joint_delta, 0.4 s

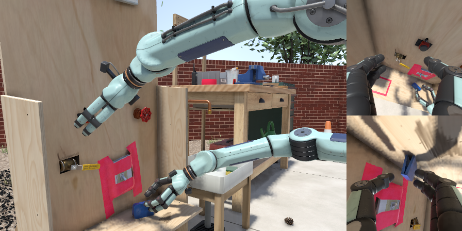R joints 17 82 46 47 -54 22 -141, 967 -76 65, 68 47 -56, -69 68 -27, 50, tips 0 -37 177, 15 36 178, -15 36 178. L joints -19 40 -20 65 -22 26 123, 920 219 419, 83 -2 -55, 26 -87 42, 100, tips 0 62 177, 15 -60 178, -15 -60 178. Torso joints 25. Camera 299 706 477, 58 -81 -7, -81 -58 1

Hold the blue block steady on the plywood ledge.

R466554521415503522454492t500503500i500497500m500497500 L500500500500500500500501i500500500m500500500
